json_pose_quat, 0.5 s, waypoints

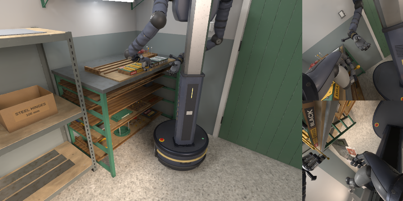R 34 145 912, -81 52 26, -15 24 -96, 45, tips 15 17 124, 21 77 125, 4 77 125, -12 78 122, -27 80 109. L -4 312 908, 17 -33 -93, -64 68 -36, 0, tips 18 -36 106, 19 -51 108, 6 -45 63, -10 -43 56, -22 -42 51. Base. Camera -1298 386 1314, 88 -6 -46, -7 -100 1
{"right": {"position": [0.034, 0.145, 0.912], "rotation": [0.718, -0.515, -0.326, 0.335], "gripper": 0.045, "thumb": [0.015, 0.017, 0.124], "index": [0.021, 0.077, 0.125], "middle": [0.004, 0.077, 0.125], "ring": [-0.012, 0.078, 0.122], "little": [-0.027, 0.080, 0.109]}, "left": {"position": [-0.004, 0.312, 0.908], "rotation": [0.019, -0.355, 0.915, -0.188], "gripper": 0.000, "thumb": [0.018, -0.036, 0.106], "index": [0.019, -0.051, 0.108], "middle": [0.006, -0.045, 0.063], "ring": [-0.010, -0.043, 0.056], "little": [-0.022, -0.042, 0.051]}, "base": [0.000, 0.000, 0.000]}

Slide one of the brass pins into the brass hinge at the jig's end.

{"right": {"thumb": [0.015, 0.016, 0.124], "index": [0.021, 0.078, 0.126], "middle": [0.004, 0.076, 0.125], "ring": [-0.012, 0.077, 0.122]}, "left": {"position": [-0.001, 0.316, 0.908], "thumb": [0.019, -0.046, 0.101], "index": [0.021, -0.043, 0.102], "middle": [0.006, -0.045, 0.064], "ring": [-0.010, -0.042, 0.056], "little": [-0.021, -0.042, 0.051]}}
